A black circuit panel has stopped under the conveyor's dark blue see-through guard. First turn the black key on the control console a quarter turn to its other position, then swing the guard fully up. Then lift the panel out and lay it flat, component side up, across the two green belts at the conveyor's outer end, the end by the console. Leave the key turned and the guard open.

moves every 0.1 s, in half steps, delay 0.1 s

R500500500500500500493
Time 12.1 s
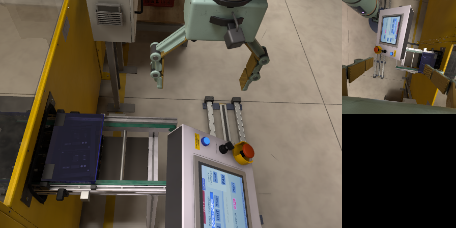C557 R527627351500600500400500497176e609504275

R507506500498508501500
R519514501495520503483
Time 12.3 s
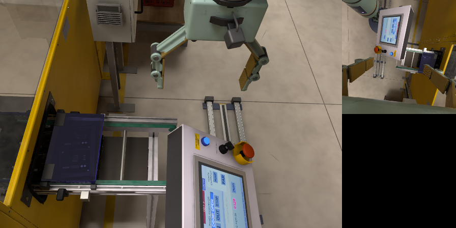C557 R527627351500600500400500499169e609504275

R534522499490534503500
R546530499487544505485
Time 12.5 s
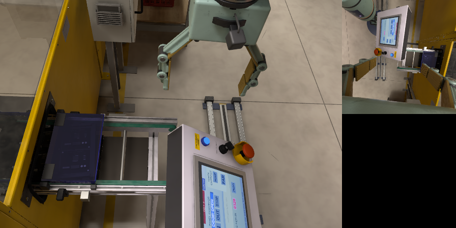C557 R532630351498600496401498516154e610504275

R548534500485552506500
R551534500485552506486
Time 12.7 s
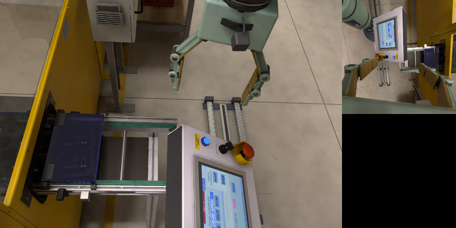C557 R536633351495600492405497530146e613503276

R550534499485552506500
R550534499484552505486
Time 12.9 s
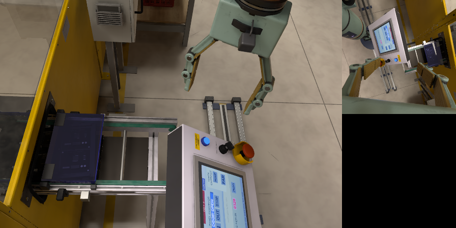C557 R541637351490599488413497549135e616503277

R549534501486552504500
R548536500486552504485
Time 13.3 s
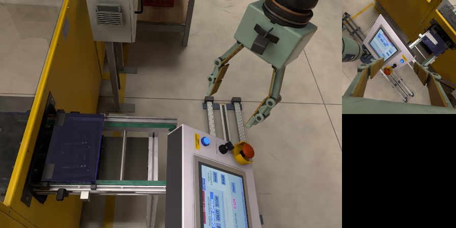C557 R553646351478596483442502582108e622502279

R548538500487550505500
R548538500486552504485
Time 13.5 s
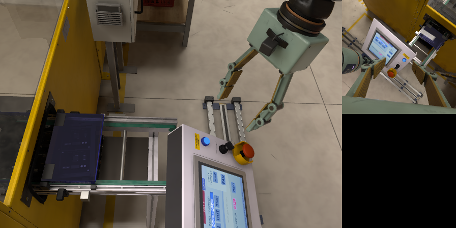C557 R557649351474595482454504589099e625502280

R548538500486552504500
R545540502486552504485
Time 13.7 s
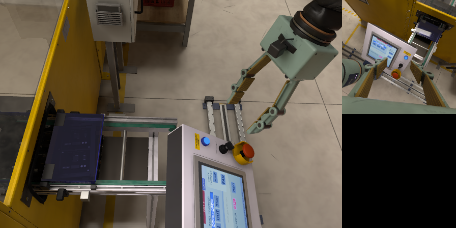C557 R562653351469593483473509596087e628502281

R544542500486552504500
R542544501486552504486
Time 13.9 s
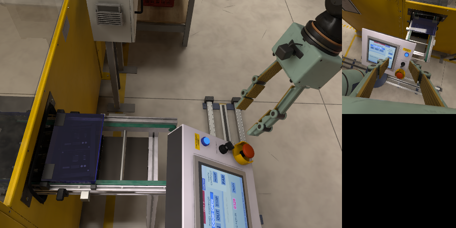C557 R567657351463592484492514599075e631502282

R539546500488552503500
R535548500488552503485
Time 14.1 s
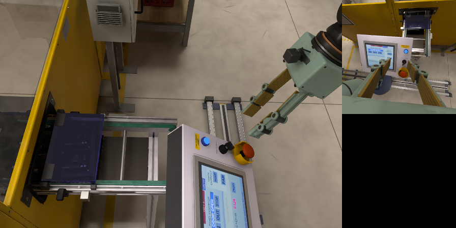C557 R571662351458590486511520597064e633502284

R528552500488552503500
R519558501489552504481
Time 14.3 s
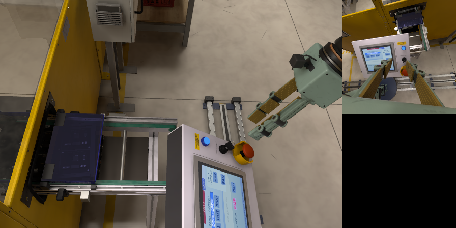C557 R574668351454588490529525592051e634503286

R505564501489550504500
R491566501488548503500
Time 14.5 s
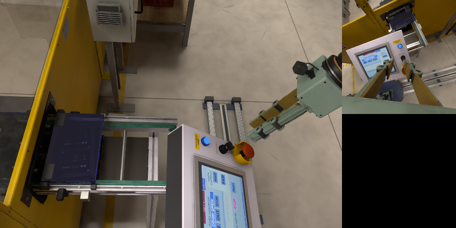C557 R575675351451587495545530584036e634504290

R484560500489540502500
R481546499494528501500
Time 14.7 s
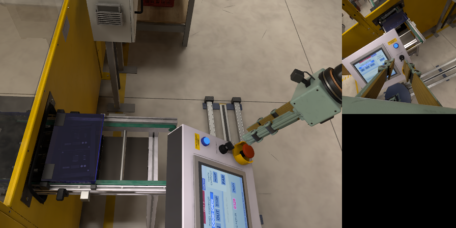C557 R573682351449586498557535574036e632506296

R487526498498516501500
R491512501500508500500
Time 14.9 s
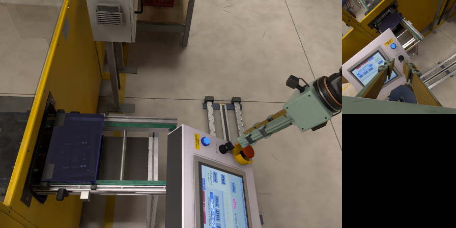C557 R572685351449586501562536570036e630508298

R497504499
hold
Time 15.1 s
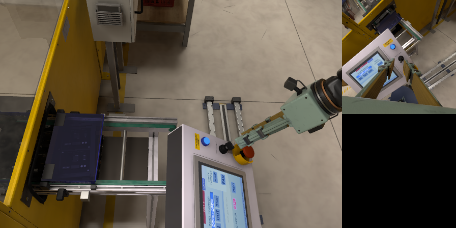C557 R571686351449586502563536569036e630508298

R498500501
hold
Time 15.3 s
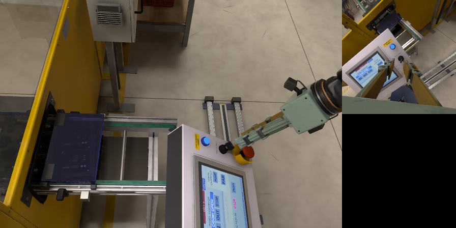C557 R571685351449586502563536569036e630508298

R500500500500500500497
R497512502
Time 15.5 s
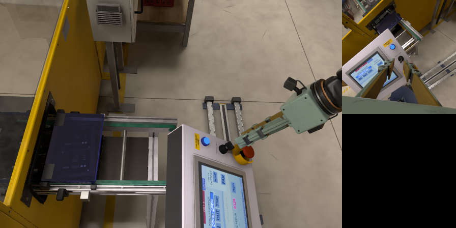C557 R571686351449586502563536569034e630508298

R492530507500500500496
R484548512
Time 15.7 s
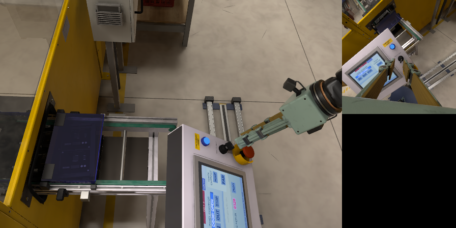C557 R570690352449586501563536569030e629509302

R477556509
R474552503
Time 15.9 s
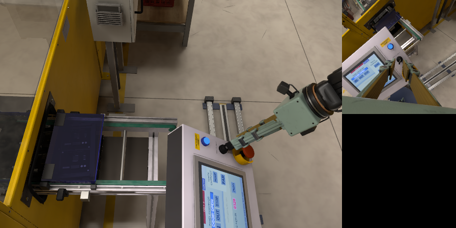C557 R567696353449586501563537569030e625513308

R475544501
R486526499
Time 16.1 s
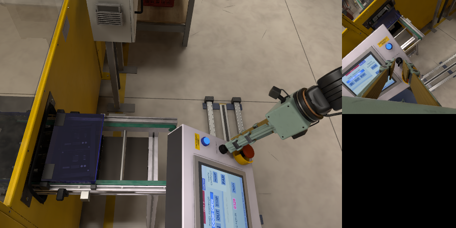C557 R565700353449586501563536569030e622516313

R494510501502500499503
R500500500500500500503
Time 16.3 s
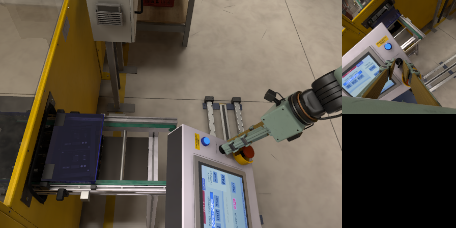C557 R565701353449586501563536569030e621517314

R500500500500500500470
hold
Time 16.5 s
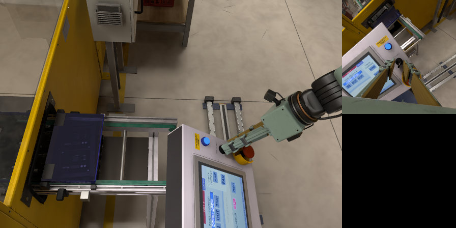C557 R565701353449586501563536569033e621517315

hold
hold
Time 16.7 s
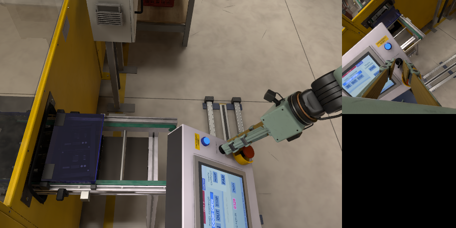C557 R564701353449586501563536569017e621517315

hold
hold
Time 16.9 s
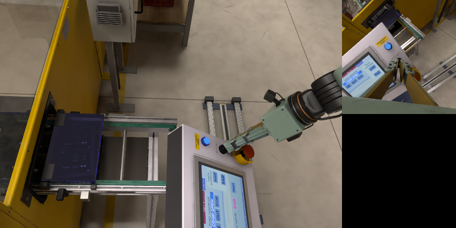C557 R564701353449586501563536569006e621517314

hold
hold
R500500500513478499500
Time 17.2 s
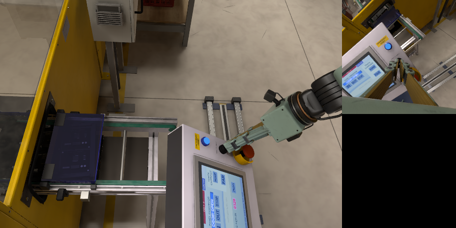C557 R564701353449586501563536569006e621517315

R500500500528456500500
R500500500535442500500
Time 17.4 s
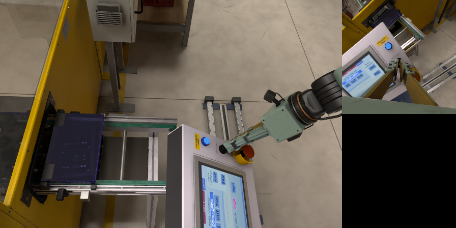C557 R564701353449586502551528581006e621517314

R500500500539434500500
R500500500541430499500
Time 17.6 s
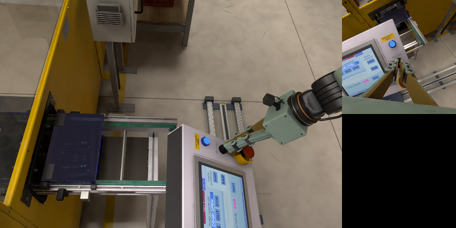C557 R564701353449586501535519591006e621517314

R500500500543428498500
R500500500541428499500
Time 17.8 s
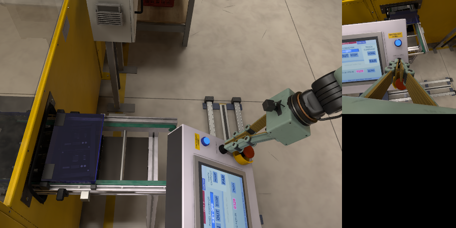C557 R564701353449586502510504599006e621517314

R500500500541428499500
R500500500541430499500
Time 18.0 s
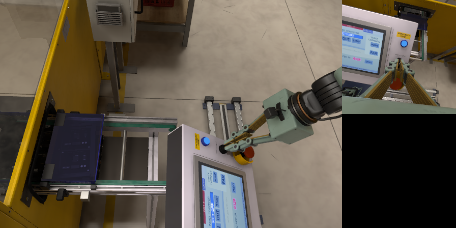C557 R564701353449586501483489598006e621517315

R500500500539436500500
R500500500534442499500
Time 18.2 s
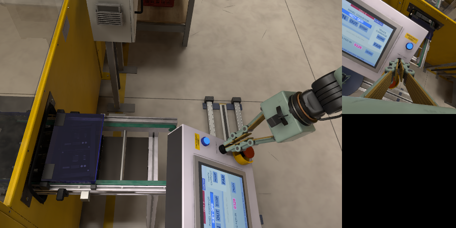C557 R564701353449586502459474587006e621517315

R500500500525458499520
R500500500512480500500
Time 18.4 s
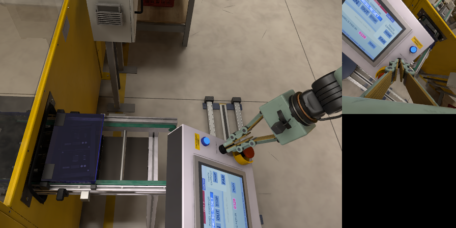C557 R564701353449586502443464574006e621517315

hold
hold
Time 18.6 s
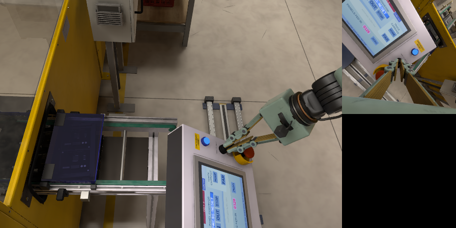C557 R564701353449586502439462570021e621517315

hold
hold
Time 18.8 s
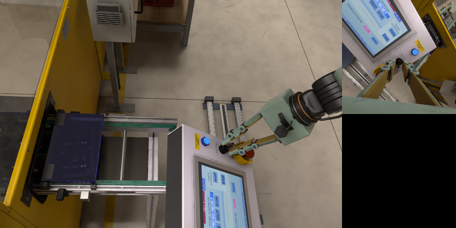C557 R564701353449586501439462570026e621517315

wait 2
R511482498
R520462502
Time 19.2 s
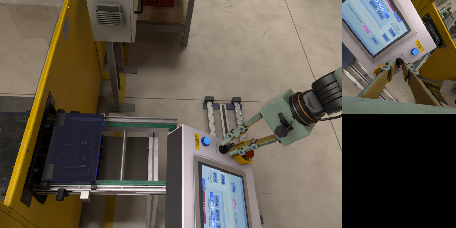C557 R565700353449586501439462570026e622516313

R524444509498500501500
R517442525494502501496
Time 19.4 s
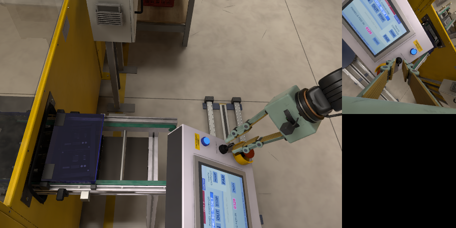C557 R568694354448586502440462570026e626513308

R491460552489504504500
R461484576483506507493
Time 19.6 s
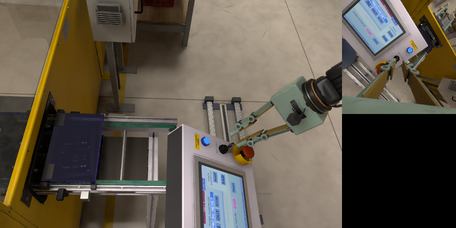C557 R567688360447585499442464573021e628512307

R439502594480506509500
R434506594480508509497
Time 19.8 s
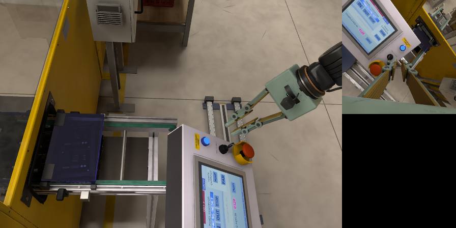C557 R561689368445583494443468576019e625516315

R431510589481508511500
R426522583484508512497
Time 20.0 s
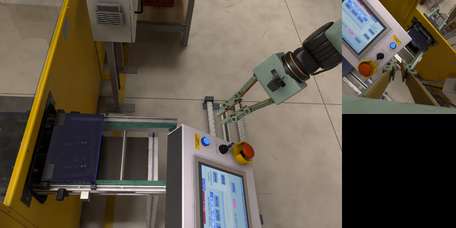C557 R553690379443581488447474581014e622522324

R420534574485510514500
R416544563485510514500
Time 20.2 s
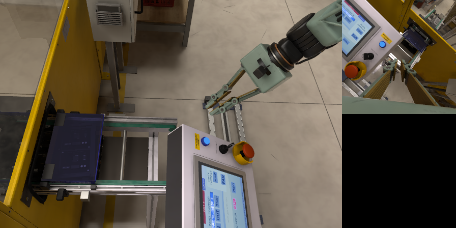C557 R547692385441579485449477583013e618529333

R413556549486510513500
R413566537486510513496
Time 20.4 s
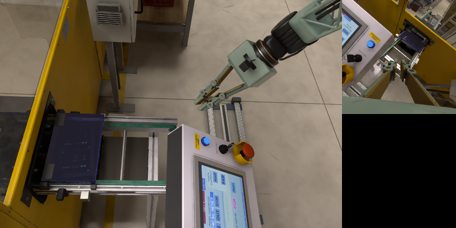C557 R535700391438576480452482586010e612538341

R415572522488510512500
R416578514490508511500
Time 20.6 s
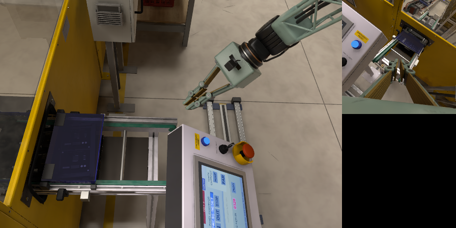C557 R529705393436573478454485587008e607546349

R416582512492508509500
R418580511492510509500
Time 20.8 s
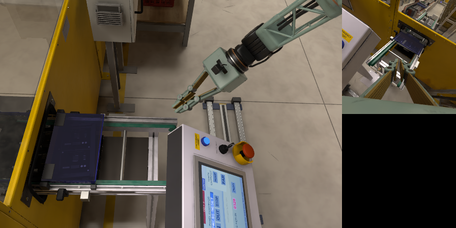C557 R520714394434571476455488589008e601555355

R419580512490510511500
R418580511490508511492
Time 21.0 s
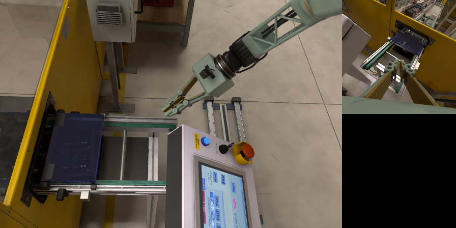C557 R512722396431568475458491590008e595564360

R416580512489508509500
R417578509489508509500
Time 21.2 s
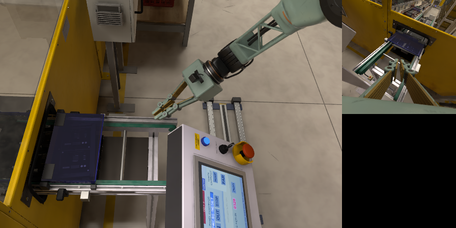C557 R503730397430565472459495591003e589575364

R417578509492510509500
R416580507493510508500
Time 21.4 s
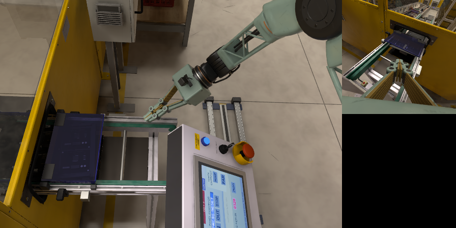C557 R494739398428563471461498592000e583585368

R414578499495508507500
R414574495496506505500
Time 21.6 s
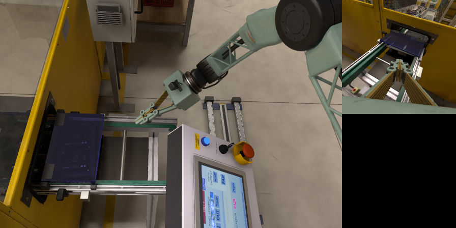C557 R485747398426560470462500593000e577594370

R414568492
R420562489502506503500
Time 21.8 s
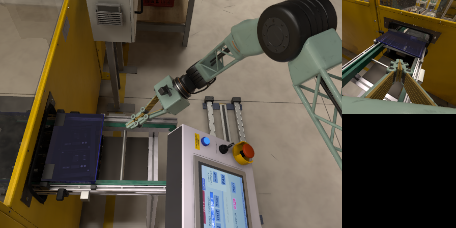C557 R474755397426560469462501593000e571603370

R437548488502506503500
R456534491
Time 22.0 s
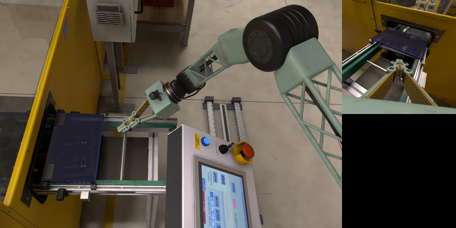C557 R468760396425559470463501593000e566609369

R476516495
R489510497
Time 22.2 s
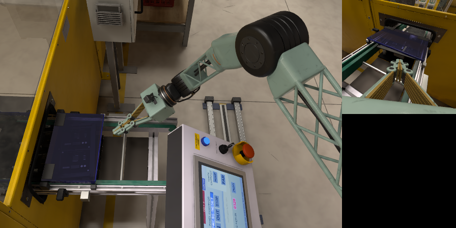C557 R466761396425559470464501593000e564611369

hold
hold
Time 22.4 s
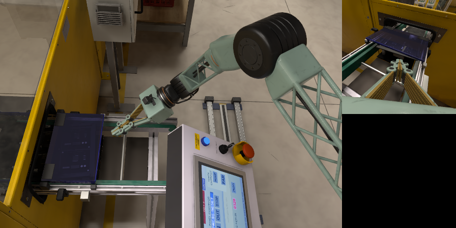C557 R466762396424559471464500593000e563611368

hold
hold
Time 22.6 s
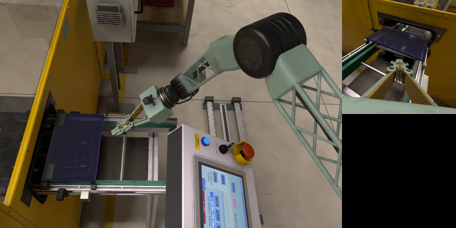C557 R466762396424559471465500594000e563611368

R482506497
R463512492
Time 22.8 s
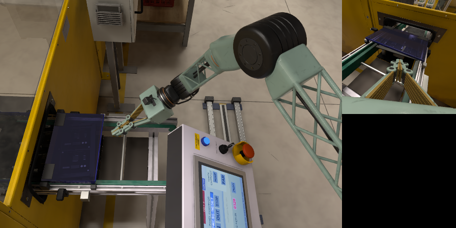C557 R465762396424559471465500594000e563612368

R449518488
R445512488
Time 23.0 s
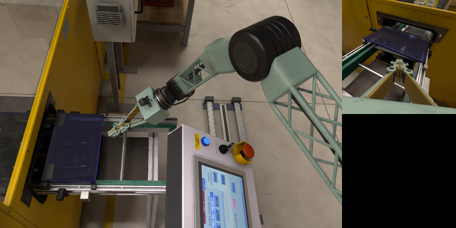C557 R460764394425559471464501593000e559614367

R450496490503504498500
R457478490504506495500
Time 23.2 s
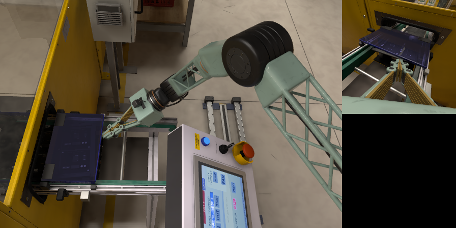C557 R454765393425560471465500594000e556615365

R466448490505510493500
R473430490505512488500
